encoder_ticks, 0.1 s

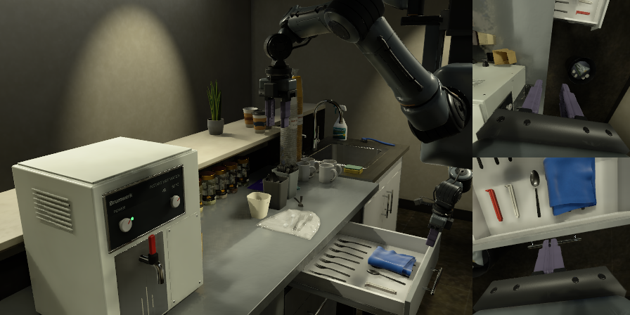R joints 32 63 -133 129 38 -61 -105, 84 -252 917, 19 0 -98, 0 -100 0, 3. L joints 153 39 -135 107 -80 44 -131, 443 289 1432, 0 0 -100, -100 6 0, 36. Torso joints 632. Base. Camera -126 1341 1667, 54 -80 -27, -83 -56 -2
2408,2759,536,3520,2484,1356,850,3,3790,2492,510,3260,1138,2543,554,36,632,0,0,2048

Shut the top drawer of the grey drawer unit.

2244,2711,555,3472,2763,1421,628,0,3790,2492,510,3259,1137,2544,554,36,631,0,0,2048
